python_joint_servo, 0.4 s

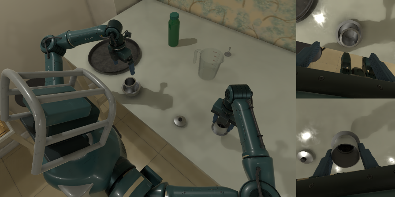R joints 115 53 -104 94 106 -95 40, 476 -285 113, 0 0 -100, 0 -100 0, 54. L joints 122 50 -98 103 -66 102 -126, 419 229 181, 0 0 -100, 0 -100 0, 110. Torso joints 505. Base. Camera 45 -335 812, 39 44 -81, 66 -74 -8
right.servo_j([2.012, 0.921, -1.823, 1.648, 1.842, -1.655, 0.705])
right.gripper.move(0.054)
left.servo_j([2.137, 0.876, -1.713, 1.798, -1.149, 1.774, -2.200])
left.gripper.move(0.110)
torso.move(0.505)
base.move(0.000, 0.000, 0.000)

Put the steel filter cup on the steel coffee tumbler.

right.servo_j([2.013, 0.922, -1.822, 1.649, 1.842, -1.656, 0.706])
right.gripper.move(0.046)
left.servo_j([2.138, 0.877, -1.713, 1.800, -1.149, 1.774, -2.199])
base.move(0.002, -0.010, 0.083)
